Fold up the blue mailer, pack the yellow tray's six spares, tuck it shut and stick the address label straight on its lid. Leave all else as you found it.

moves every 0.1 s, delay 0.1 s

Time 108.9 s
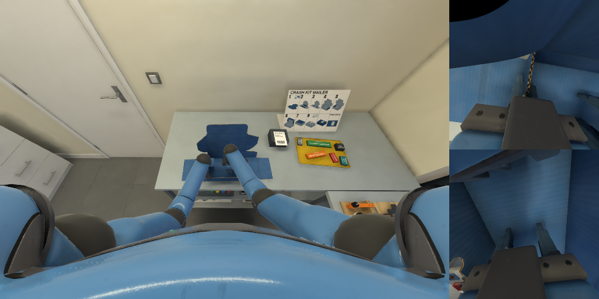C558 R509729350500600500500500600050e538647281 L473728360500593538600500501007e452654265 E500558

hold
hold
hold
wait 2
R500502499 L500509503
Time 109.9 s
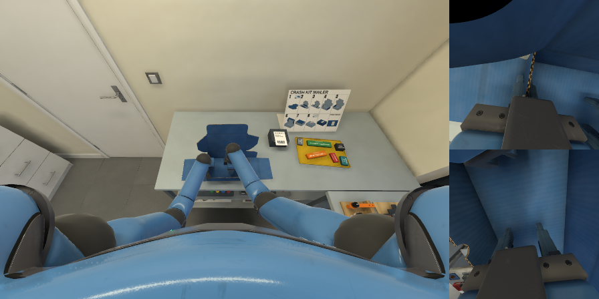C558 R513723349496600501500499600050e542650276 L474728360500593538600500501006e452654265 E500558

R537487505502499508500
R540490505502500508500
R539490505502500508500
R539491505502500509500
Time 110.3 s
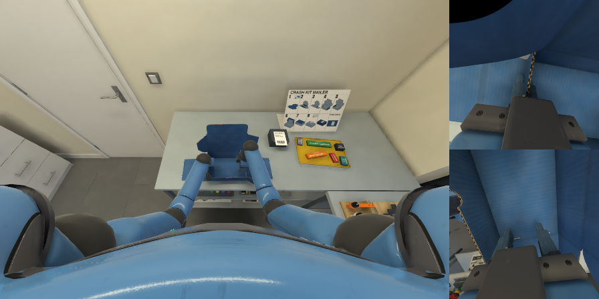C558 R529717350484599504500495600050e550652270 L473728360500593538600500501006e452654265 E500558

R538492506502500509503
R538493510503501510500
R537495514503501512497
R536497519502501514500
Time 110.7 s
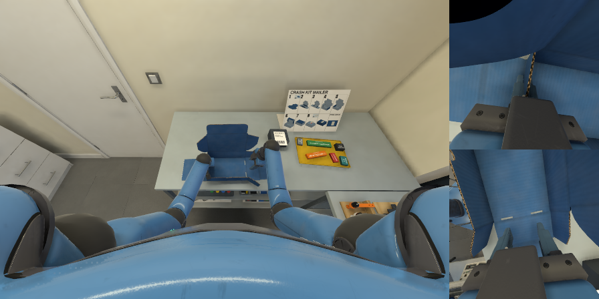C558 R546713353467594509502491600053e557653270 L474728360500593538600500501006e452654265 E500558

R534498522502502515492
R531498525503502515500
R524500526503502514500
R503504527502501511500
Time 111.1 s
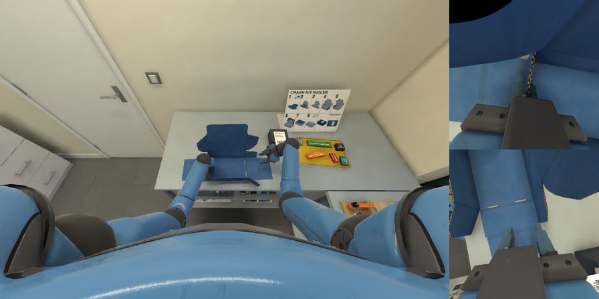C558 R560712363447584514507487599045e566647281 L473728360500593538600500501006e452654265 E500558

R482510526501501507496
R473519521500501503500
R475525514
R481522509
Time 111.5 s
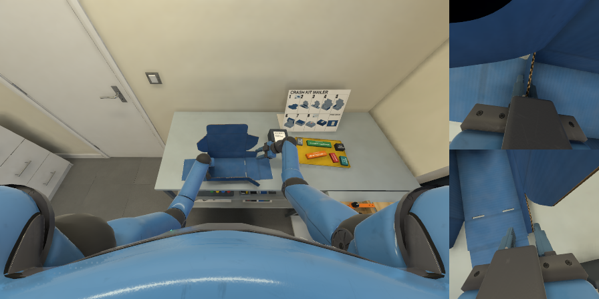C558 R551719371441579516508487599041e567641292 L474728360500593538600500501006e452654264 E500558

R489515505
R496508503
R498504502500500500503
hold
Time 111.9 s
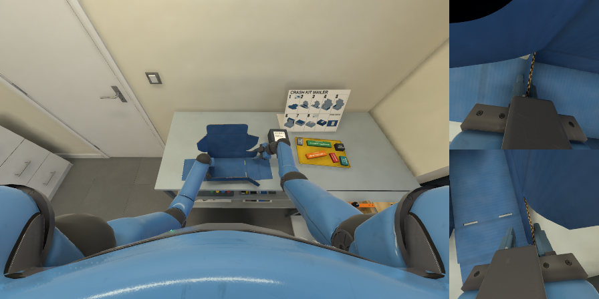C558 R548723372441579516509487599041e566640295 L473728360500593538600500501006e452654265 E500558

hold
R500501503
R500501503499500500497
hold
